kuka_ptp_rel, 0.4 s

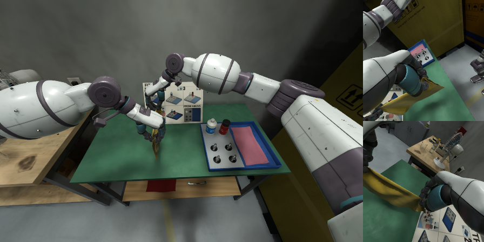R joints 95 26 -79 90 98 -63 -32, 688 104 255, 1 1 -100, -2 100 1, 0, tips 26 57 151, 33 77 153, 9 64 155. L joints 89 59 -75 129 97 -61 -24, 479 96 254, 0 0 -100, -2 100 0, 0, tips 24 -44 151, 32 -66 152, 8 -57 152. Torso joints 523. Base. Head -3 46. Camera 163 -4 679, 70 -3 -72, -5 -100 0

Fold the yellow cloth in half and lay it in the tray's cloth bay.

R: PTP_REL {A1 0.23, A2 8.65, A3 2.34, A4 3.77, A5 3.83, A6 -3.24, A7 -4.11}
R: GRIP(0.5)
L: PTP_REL {A1 3.33, A2 -11.36, A3 -0.90, A4 -1.49, A5 -4.47, A6 -1.13, A7 10.98}
L: GRIP(0.4)
